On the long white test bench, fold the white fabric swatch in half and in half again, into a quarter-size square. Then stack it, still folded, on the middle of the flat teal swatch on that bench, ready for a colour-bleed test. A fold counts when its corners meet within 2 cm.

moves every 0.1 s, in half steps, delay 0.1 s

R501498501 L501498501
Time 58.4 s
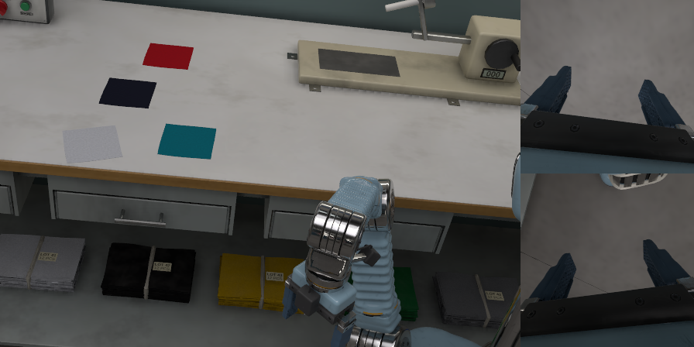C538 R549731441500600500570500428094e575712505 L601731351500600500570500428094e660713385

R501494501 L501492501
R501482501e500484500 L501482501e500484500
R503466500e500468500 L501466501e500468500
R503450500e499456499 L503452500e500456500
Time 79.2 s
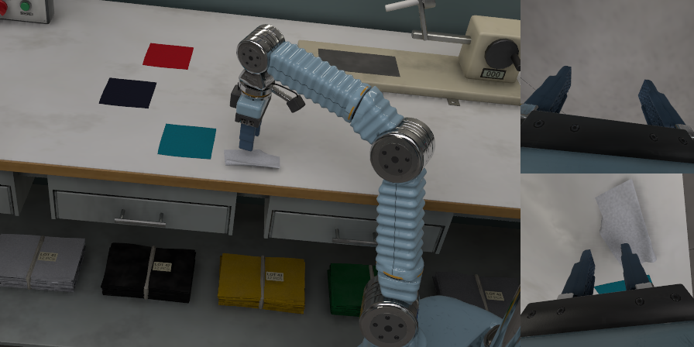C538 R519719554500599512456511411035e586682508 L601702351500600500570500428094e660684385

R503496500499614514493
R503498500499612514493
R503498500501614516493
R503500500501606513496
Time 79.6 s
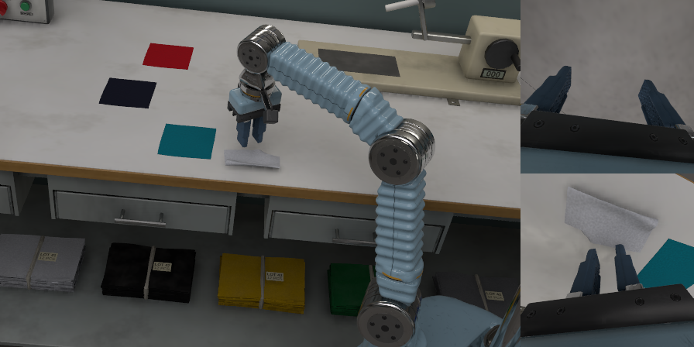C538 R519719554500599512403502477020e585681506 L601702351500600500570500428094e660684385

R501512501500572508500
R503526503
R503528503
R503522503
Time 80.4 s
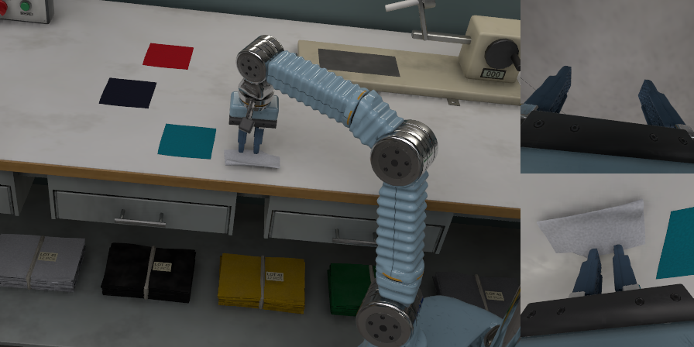C538 R520724555500599512400500499013e586681505 L601702351500600500570500428094e660684385

R501502501500500500493
hold
R500502500500500500497
hold
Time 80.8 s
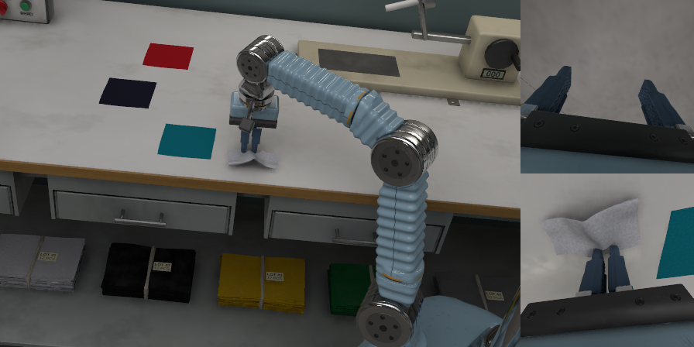C538 R520724555500599512400500499005e586681505 L601702351500600500570500428094e660684385

R501502501500500500497
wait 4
R501502501500498500504
hold
hold
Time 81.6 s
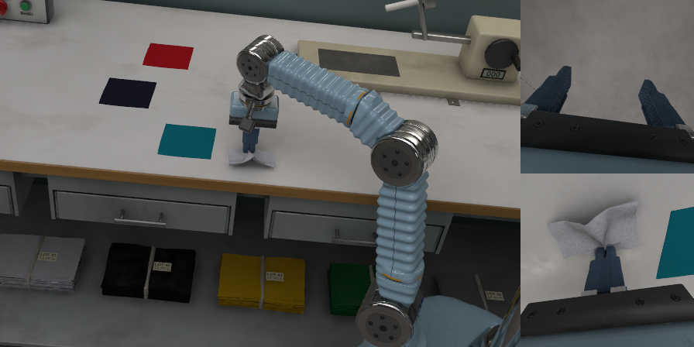C538 R519724555499599512400500499002e586681505 L601702351500600500570500428094e660684385

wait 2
R503488506
R505472514
R513458529
R519456542
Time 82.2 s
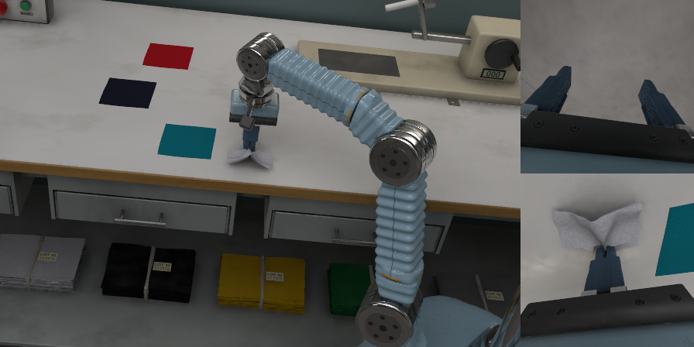C538 R520720557500599512400500499002e584682506 L601702351500600500570500428094e660684385

R528462555
R530472560
R530482560
R528490555
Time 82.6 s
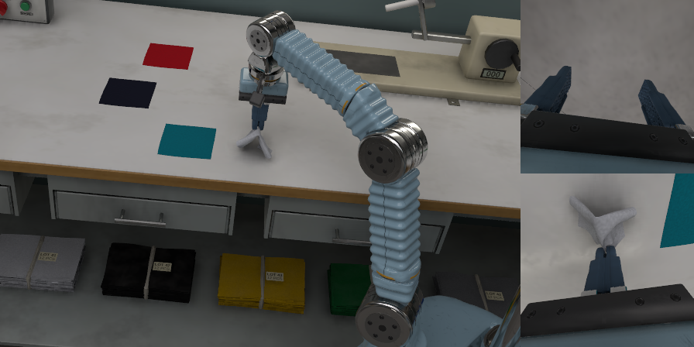C538 R525715569499599512400500499002e579683509 L601702351500600500570500428094e660684385

R523496546
R519496536
R512498522
hold
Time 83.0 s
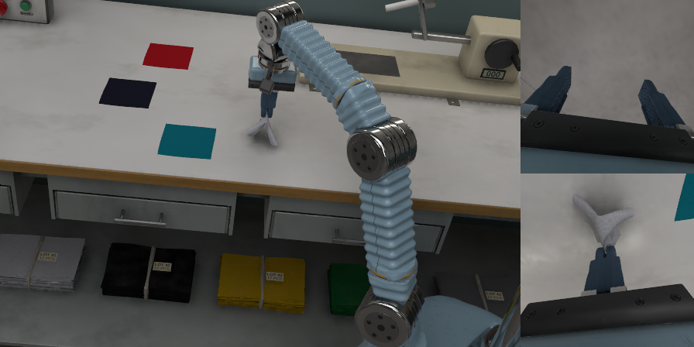C538 R529714576500599512400500499002e576684512 L601702351500600500570500428094e660684385

hold
hold
hold
R502504493
R501514486
